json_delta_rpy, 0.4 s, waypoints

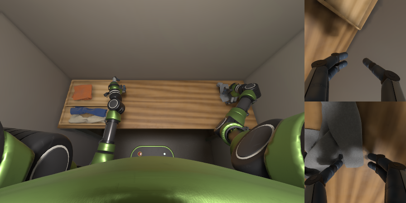R 520 -555 33, 0 1 -100, -98 -21 -1, 60, tips 0 -39 145, 12 38 146, -12 38 147. L 562 214 158, 73 -3 -68, 62 42 66, 35, tips 0 27 145, 12 -26 146, -12 -26 146. Base. Head 0 66. Camera 92 -1 918, 41 0 -91, 0 -100 0

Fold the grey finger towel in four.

{"right": {"position": {"x": 0.2, "y": 0.4, "z": -3.8}, "grip": 0.48, "thumb": {"thumb_x": 0.0, "thumb_y": -0.4, "thumb_z": -0.1}, "index": {"index_x": 0.0, "index_y": 0.4, "index_z": 0.0}, "middle": {"middle_x": 0.0, "middle_y": 0.5, "middle_z": -0.1}}, "left": {"position": {"x": -6.9, "y": -13.6, "z": 2.6}, "rotation": {"roll": 0.0, "pitch": -0.6, "yaw": -3.7}, "thumb": {"thumb_x": 0.0, "thumb_y": -0.1, "thumb_z": 0.0}, "index": {"index_x": 0.0, "index_y": -0.6, "index_z": 0.0}, "middle": {"middle_x": 0.0, "middle_y": -0.2, "middle_z": 0.2}}, "base": {"forward": 0.0, "left": -0.1, "turn_left": 0.0}, "head": {"pan": 0.1, "tilt": 0.0}}
